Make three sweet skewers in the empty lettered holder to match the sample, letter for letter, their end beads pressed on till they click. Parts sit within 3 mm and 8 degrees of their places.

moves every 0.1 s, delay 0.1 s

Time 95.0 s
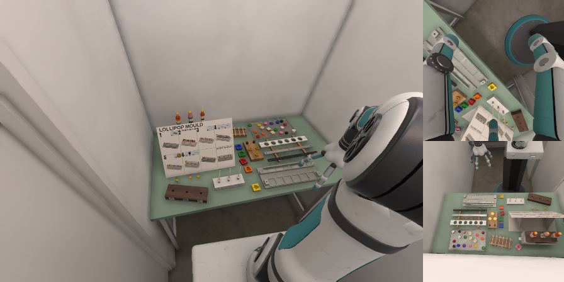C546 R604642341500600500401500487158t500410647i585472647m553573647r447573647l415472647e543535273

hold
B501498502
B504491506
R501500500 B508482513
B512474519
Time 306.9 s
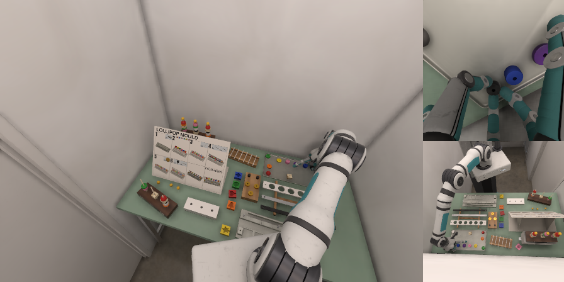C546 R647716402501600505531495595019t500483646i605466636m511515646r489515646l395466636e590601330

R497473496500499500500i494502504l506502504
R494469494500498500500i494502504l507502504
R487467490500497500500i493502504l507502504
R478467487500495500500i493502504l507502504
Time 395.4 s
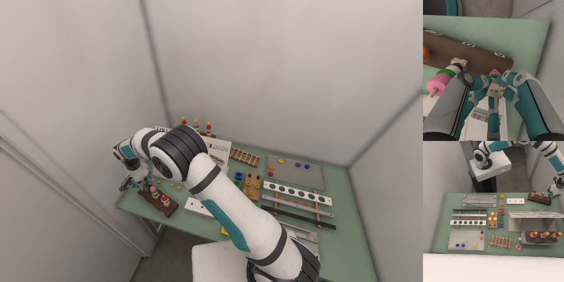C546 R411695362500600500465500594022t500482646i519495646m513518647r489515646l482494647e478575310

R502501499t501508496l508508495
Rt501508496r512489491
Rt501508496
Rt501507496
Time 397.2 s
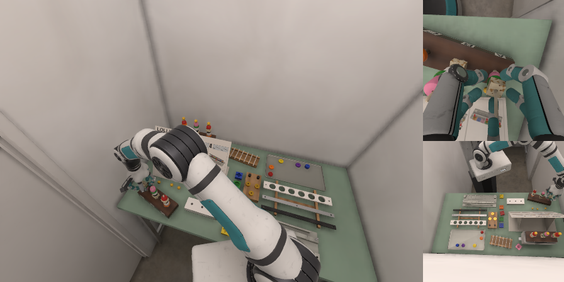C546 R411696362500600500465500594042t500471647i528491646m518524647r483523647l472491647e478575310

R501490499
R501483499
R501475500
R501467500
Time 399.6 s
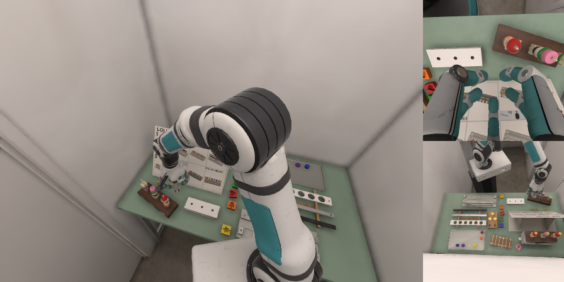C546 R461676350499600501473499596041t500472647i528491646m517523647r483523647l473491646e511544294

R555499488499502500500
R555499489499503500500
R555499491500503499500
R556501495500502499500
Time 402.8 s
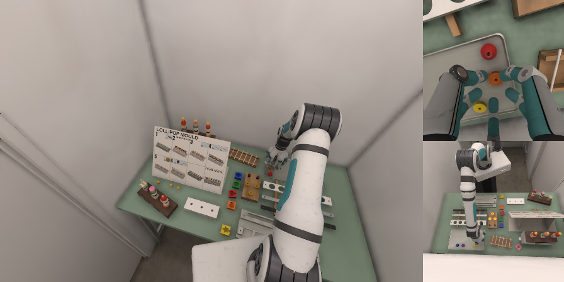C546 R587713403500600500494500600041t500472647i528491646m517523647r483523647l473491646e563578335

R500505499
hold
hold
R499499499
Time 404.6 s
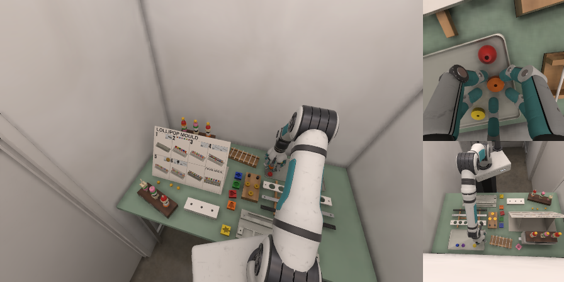C546 R587717403500600500494500600041t500472647i528491646m517523647r483523647l473491646e563580337

hold
hold
hold
R499500498
hold
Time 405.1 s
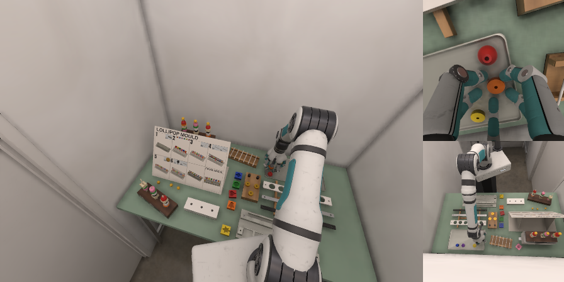C546 R587717403500600500494500600041t500472647i528491646m517523647r483523647l473491646e563581337

R499500499
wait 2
Rt500502500i499500500m499499500r501499500l501500500
Rt500505500i496501500m497496500r503496500l504501500
hold
Rt500505500i496502500m497496500r503496500l504501500
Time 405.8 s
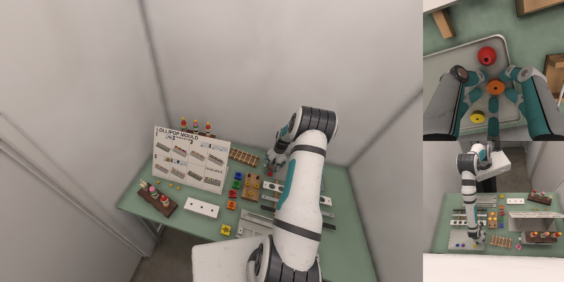C546 R587718403500600500494500600036t500475647i526491646m516521647r484522647l475492646e563581337

Rt500505500i496502500m497496500r503496500l504501500
Rt500505500i496502500m497496500r503496500l504501500
Rt500501500i496501500m499500500r503496500l504502500
Ri500499500r503496500l504502500
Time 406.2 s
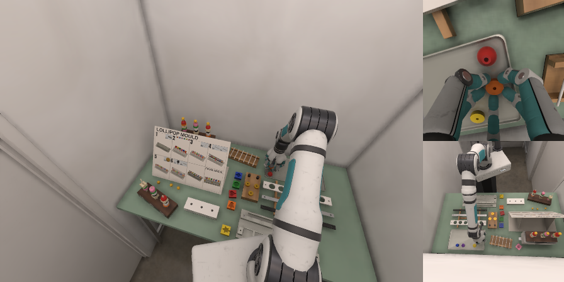C546 R587717403500600500494500600027t500479647i522493647m513519647r487517647l480493646e563581337

Rt500499499m500500499r500499499l504502500
Rt500502499i498501499m499498499r501498499l501500500
R500497498t500506498i492503497m496493497r504494497l505502498
R500493499t500510496i487504494m492489494r508489494l510503494
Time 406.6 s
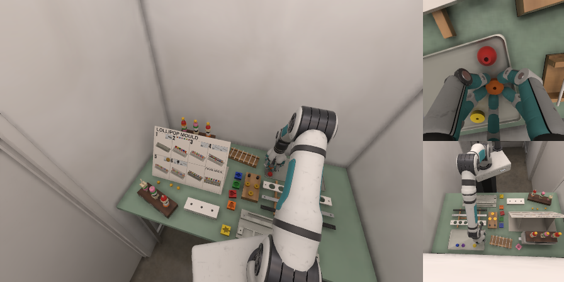C546 R587717403500600500494500600026t500479647i522493647m513518647r488516647l482494647e563580337

R500486499t500511494i484505492m490487492r510486491l514505491
R500480498
R498474496
R496470493t500510495m491487492l512504493
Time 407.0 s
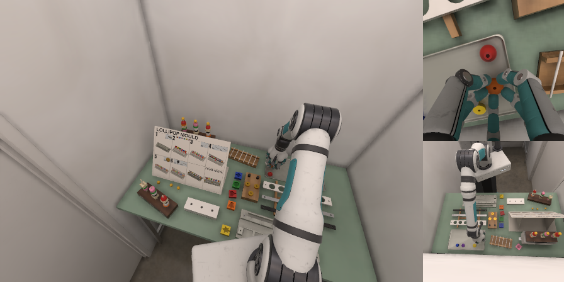C546 R587710402500600500494500600023t500481646i521493646m512517646r489515646l483495645e562575334

R490466488500499500500i485505492
R483465481500498500500
R475470472500497500500
R469476465
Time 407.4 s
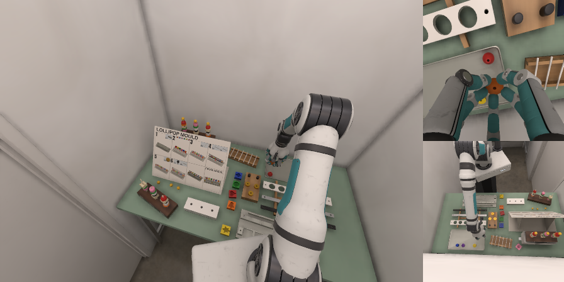C546 R580696395500600501492499600023t500481646i521493646m512517646r489515646l483494645e557562325

R465480461499498500500
R464481461499497500500
R464482461
R463482462500498501500
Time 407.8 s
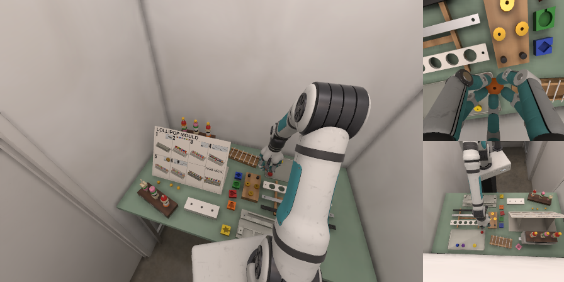C546 R565688379500600501489500599023t500481646i521493646m512517646r489515646l483494645e548549312

R461483463500497501500
R459484465499497501500
R457486468499498500500
R455488470499498500500
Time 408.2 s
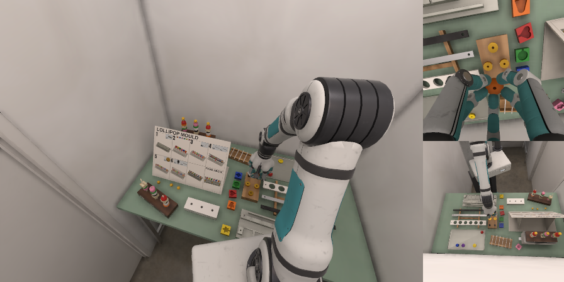C546 R547681364500600501485499599023t500481646i521493646m512517646r489515646l483494645e540541298

R454488473499497501500
R453488475
R451489478500498501500l511505494
R449490480500497501500
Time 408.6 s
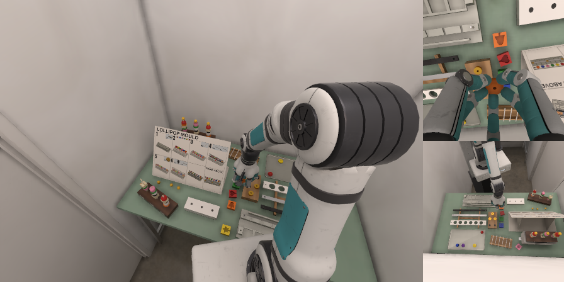C546 R527677354501600501482500598023t500481646i521493646m512517646r489515646l483494645e534537287

R448490482
R447491485499498501500
R446493488499497501500
R446494492500497501500
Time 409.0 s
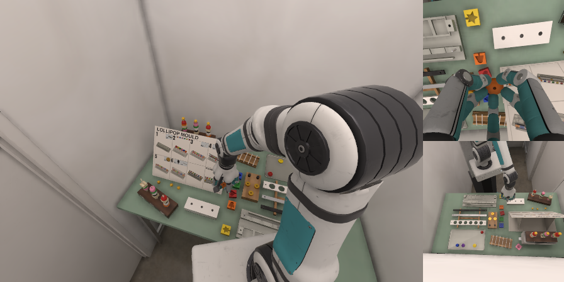C546 R504673347501600500478500598023t500481646i520493646m512517646r489515646l483495646e529536282

R446494496500498501500
R445495500500498501500
R445496504499497501500
R446497507499497501500
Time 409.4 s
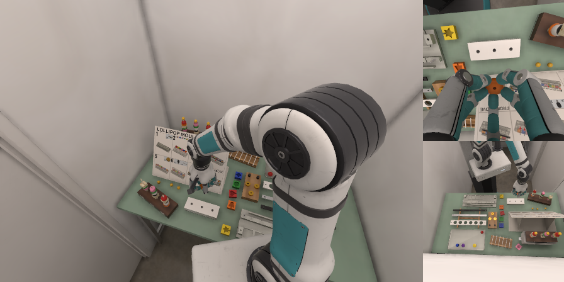C546 R480671347501600500474500597023t500481646i520493646m512517646r489515646l483495646e522538286

R446498511500498501500
R446499512500498501500
R446499512500497501500
R446499512
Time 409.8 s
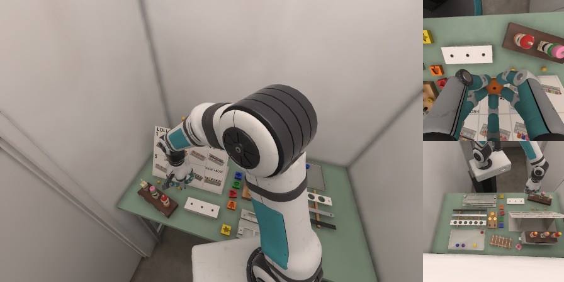C546 R457671352501600500471500596022t500481646i520493646m512517646r489515646l483495646e510544294

R447499512500498501500
R448500512500497501500
R449500512
R450499511500498501500
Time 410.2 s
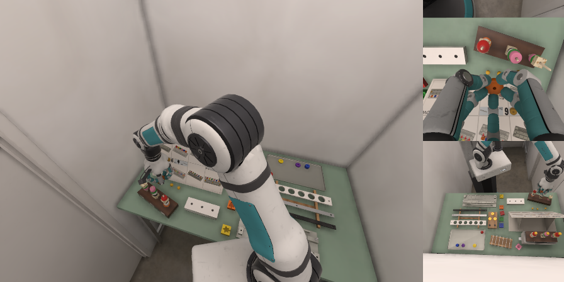C546 R434671357501600500468501595022t500481646i520493646m512517646r489515646l483495646e497552300

R454499510500498501500
R459499508501498501500
R467499506501498501500
R474498505
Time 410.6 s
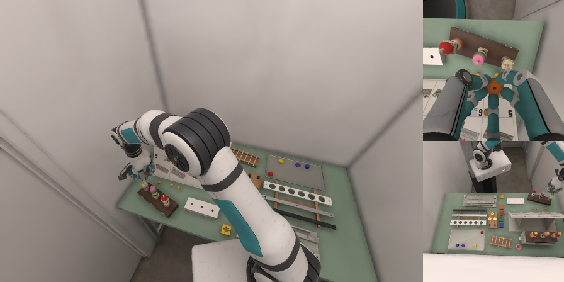C546 R416671361501600500465500594022t500481646i520493646m512517646r489515646l483495646e487562304

R483498504500499501500
R490498502
R496499500
Rt499510495i485505492r510487491l511505494
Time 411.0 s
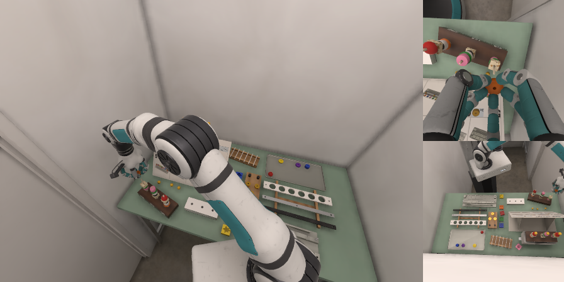C546 R410671363500600500464500593022t500481646i520493646m512517646r489515646l483495646e484566306

hold
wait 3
R503498499
hold
hold
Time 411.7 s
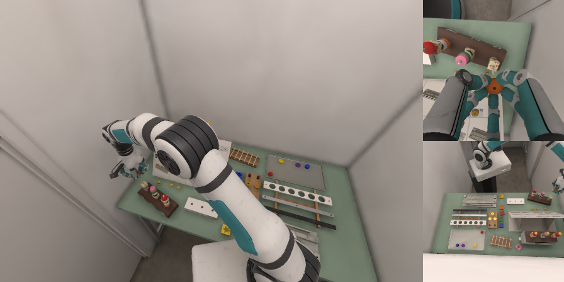C546 R411671363500600500464500593022t500481646i520493646m512517646r489515646l483495646e484565306

hold
R501501499
R501505499
R501509498
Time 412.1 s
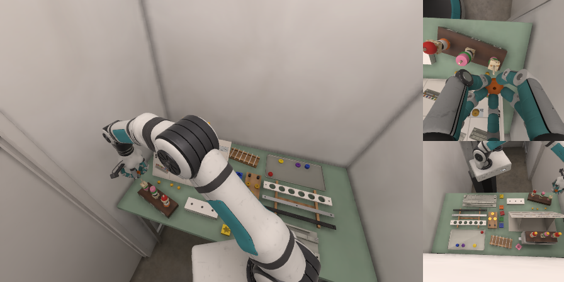C546 R410672363500600500464500593022t500481646i520493646m512517646r489515646l483495646e484566306

R502512498
R502513499
R502513499
R502511499
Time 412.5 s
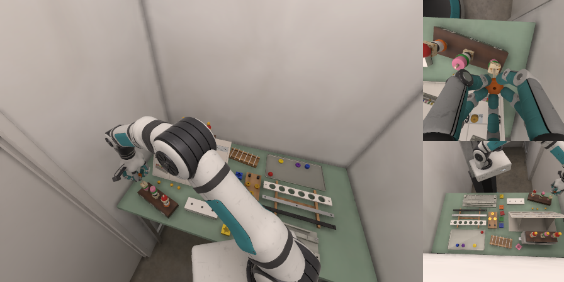C546 R411678363500600500464500593022t500481646i520493646m512517646r489515646l483495646e483568307

R501509499
R501507499
R501505499
R501503499
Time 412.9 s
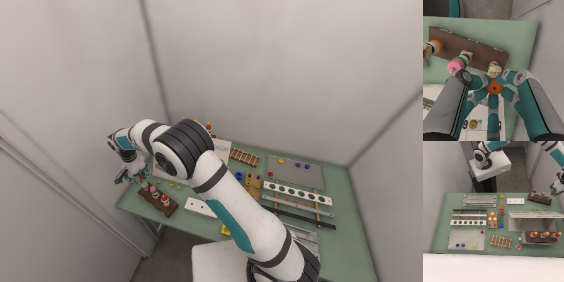C546 R411682363500600500464500593022t500481646i520493646m512517646r489515646l483495646e482569308

R501501499
Rt499510496m491488492l510504495
Rt499510496
Rt499510496
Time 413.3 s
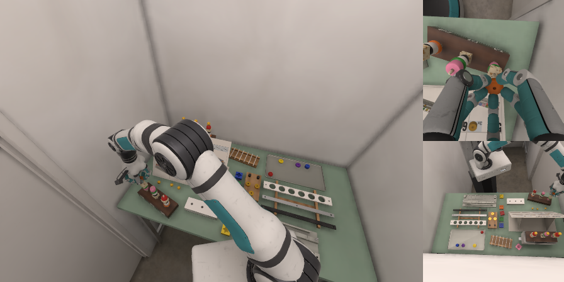C546 R411683363500600500464500593022t500481646i520493646m511517646r489515646l483494646e481570308

Rt499510495r511487490l511505494
R501499499t499510494
R501501499t499510494
R501504499t499510495
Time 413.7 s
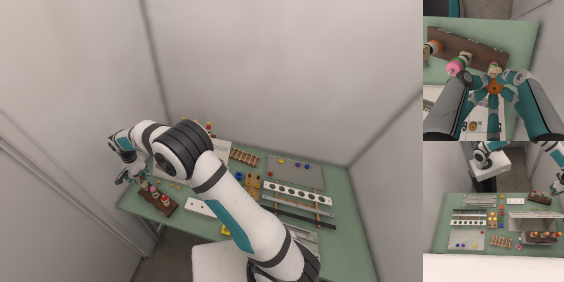C546 R411683363500600500464500593022t500481646i520493646m511517646r489514646l483495646e481570308

R502509499t499510495
R502512499t499510495
R501513499t499510495
R501512499t499510495
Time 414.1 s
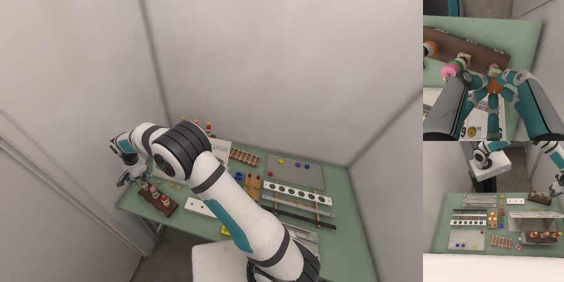C546 R411689362500600500464500593022t500481646i520493646m511517646r489514646l483494646e480572309

R501509499t499510495
R501507499t499510495
R501504499t499510495
R501502499t498510495
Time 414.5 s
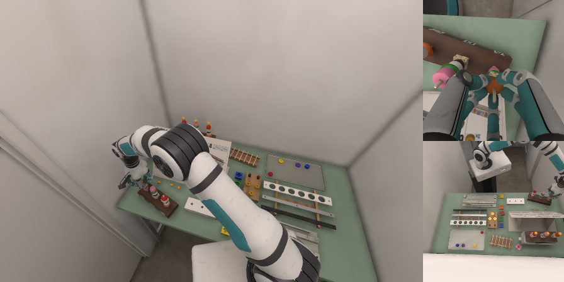C546 R411692362500600500464500593022t500481646i520493646m511517646r489514646l483494646e479574310

R501500499t498510495
Rt498510495
Rt498510495
Rt498510495m492488493
Rt499508496i489504494m494491494r508490493l508504495
Rt500503499i496501498m498497498r503496498l503501499
Rt500499500i501500500m500501500r500501500l499500500
hold
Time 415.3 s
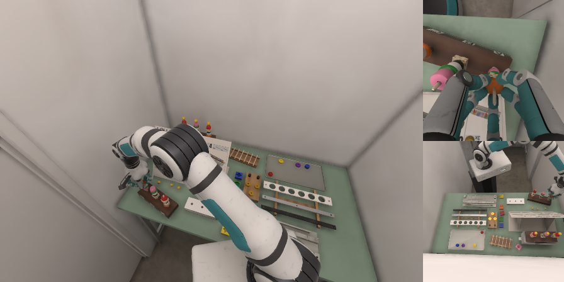C546 R411692362500600500464500593023t500480647i521493646m512517646r489515646l482494646e479574310

Rt500499500m500501500r500500499l499500500
Ri501500500r500500499
Rt500497500i503499500m502502500r498502500l497499500
Rt500493500i506498500m504505500r495506500l493498500
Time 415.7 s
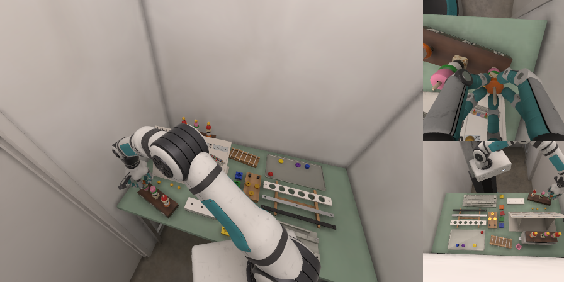C546 R411692362500600500464500593027t500479647i522492647m513519646r488516646l481494646e479574310

Rr496506500
Ri503499500m503503500
Rm501500500l497499500
Ri499501500
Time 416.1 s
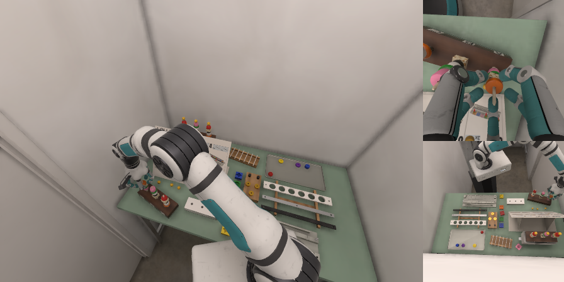C546 R411692362500600500464500593039t500472647i527491647m516523646r484522646l475492646e479574310

hold
R501496499
R502492499
R502486499
R502480499
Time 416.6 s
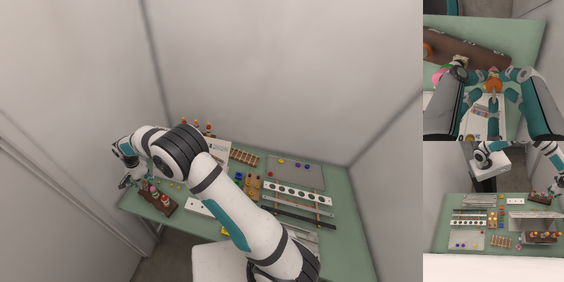C546 R411690362500600500464500593039t500472647i526491647m516522646r484522646l474492646e480572309

R501473499
R501470500
R501475499
R501483499
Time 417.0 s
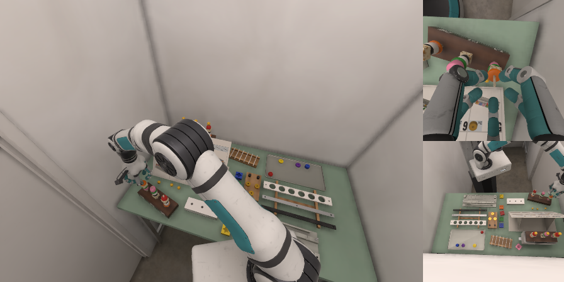C546 R411679363500600500464500593039t500472647i526492647m516522646r484522646l474492646e483568307

R501491499
hold
hold
hold
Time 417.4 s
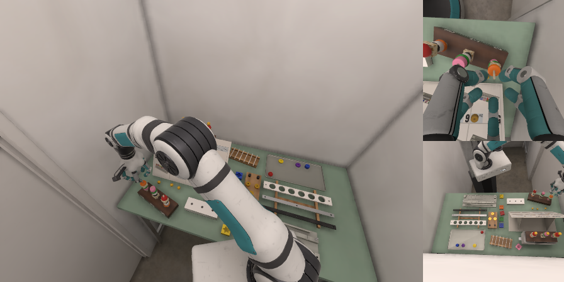C546 R411676363500600500464500593039t500472647i526492647m516522646r484522646l474492646e483567307

R506499498t500504500i497501500m498498500r502498500l503501500
R511499497t500505500i495502500m498497500r502497500l504501500
R519498495t500505500m498497500l504501500
R527498493t500504500i496501500m498496500r502497500l504501500
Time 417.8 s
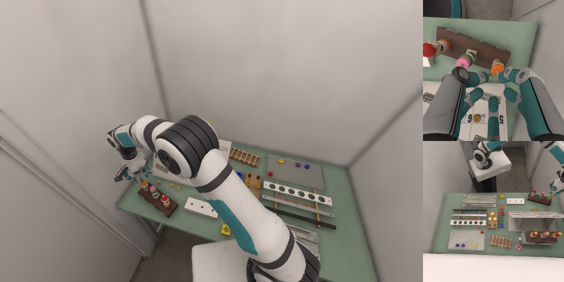C546 R415676361500600500464500593033t500476647i523493647m515520646r485520646l477492646e486564306

R537497491t500502499i497501499m499498499r501498499l503501499
R545498490t500506497i492502496m496494497r505494497l507502497
R551498488t500501500i499500500m499499500r501499500l501500500
R554498488500501500500t500502499i497501499m498498499r501498499l502501499
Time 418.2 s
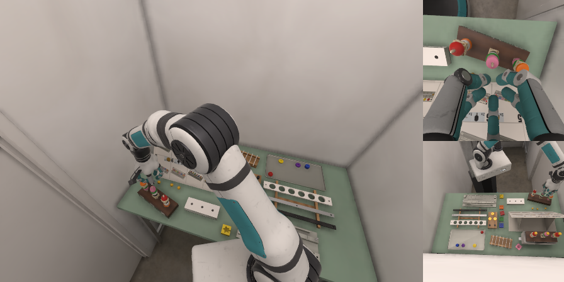C546 R433676357500600500464500593023t500481645i517494645m512516645r488516645l482494645e496554302

R555498487t500504498i494502497m496495497r503496497l506502497
R555499487t500498501i502499501m501501501r499501501l498500501
R555499487i504499502r499502502l497499502
R555499487r498503503
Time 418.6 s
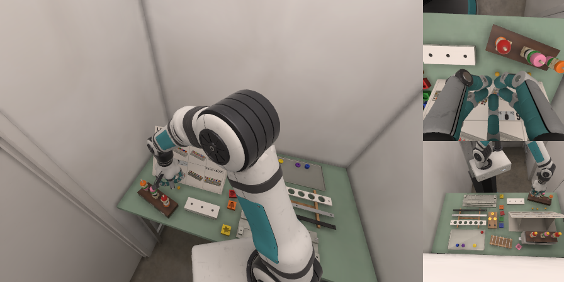C546 R456676352499600500465499594023t500480646i518494645m512516645r488516645l482494645e508545296

R555499487
R555500487
R555500489500501499500
R555500491
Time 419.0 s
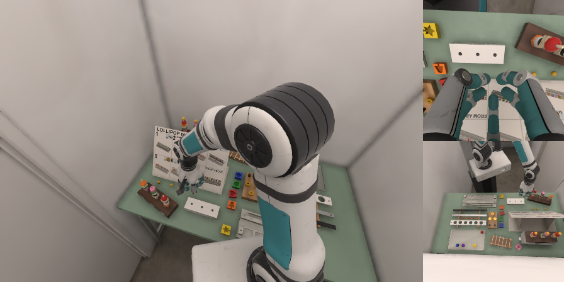C546 R479676347499600500466499594027t500478647i520494647m513517646r487518646l479493646e520540289

R555501494
R556502498
R556503502
R555504505
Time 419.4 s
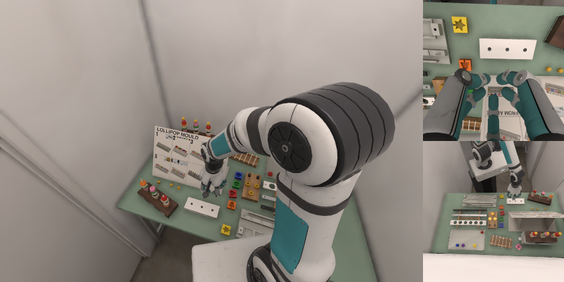C546 R502677346499600500466500594027t500478647i520494647m513517646r487518646l479493646e528537285

R555505510
R555506514
R554507517500501499500
R553507520
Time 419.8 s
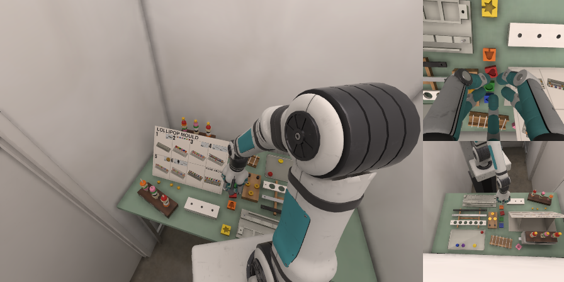C546 R525680351499600500466500594027t500478647i520494647m513517646r487518646l479493646e534538288

R552507523
R551507524
R550508526
R548509528
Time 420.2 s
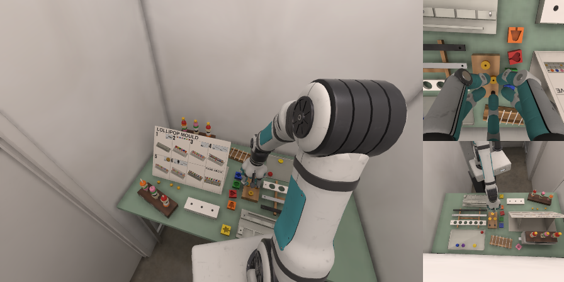C546 R547683361499600500467500594027t500478647i520494647m513517646r487518646l479493646e540541298

R546511530
R544512532
R541513534501501499500
R538513536
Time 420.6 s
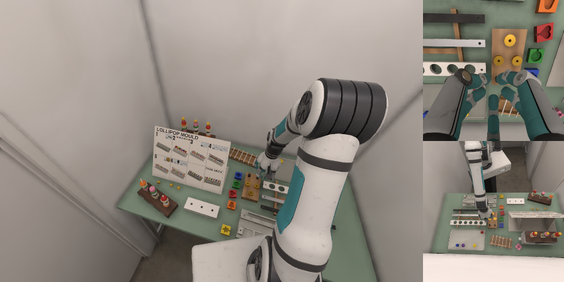C546 R567689376499600500467500595027t500478647i520494647m513517646r487518646l479493646e549548310

R534513535
R531514531
R526518525
R520523519
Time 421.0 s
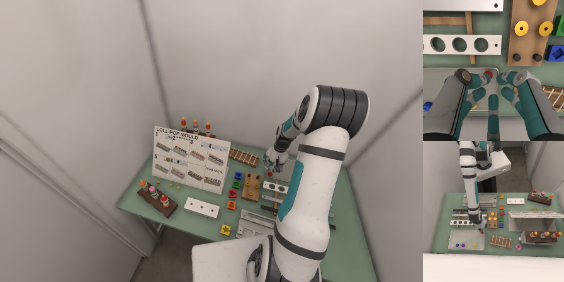C546 R578695387499600500467500595027t500478647i520494647m513517646r487518646l479493646e556558321

R512526512
R506526506
R502524502
R501521500
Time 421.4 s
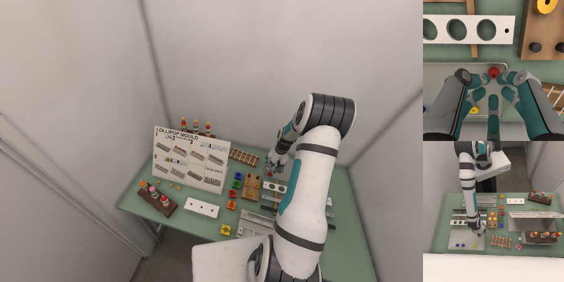C546 R582707391500600500467500595027t500478647i520494647m513517646r487518646l479493646e560567328

R500517499
R500512499
R500508499500500500500
R500505500
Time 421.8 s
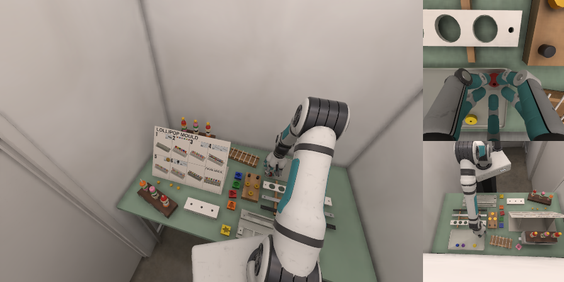C546 R582713391500600500467500595027t500478647i520494647m513517646r487518646l479493646e561570331

hold
hold
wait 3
R499500499
hold
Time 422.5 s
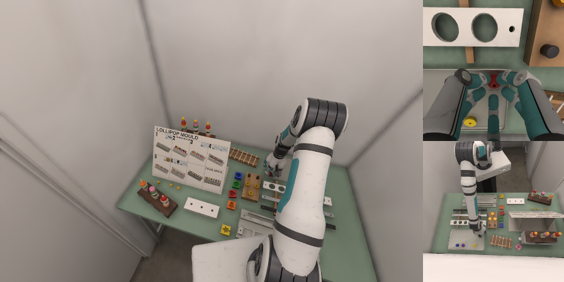C546 R582714391500600500467500595027t500478647i520494647m513517646r487518646l479493646e561571331

R499500498
hold
hold
hold
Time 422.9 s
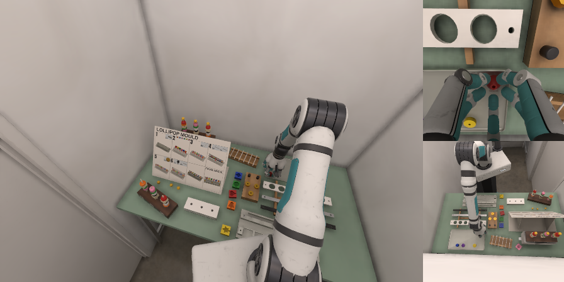C546 R582714391500600500467500595027t500478647i520494647m513517646r487518646l479493646e561571331

R500501499
R500502499
R501503499
R502502500
R503500500
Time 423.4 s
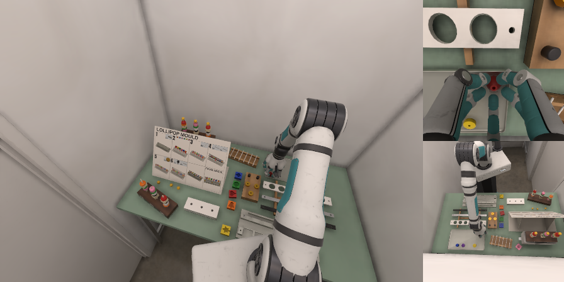C546 R582715391500600500467500595027t500478647i520494647m513517646r487518646l479493646e561572332

R504499501
R505499501
R505499502
R504499502
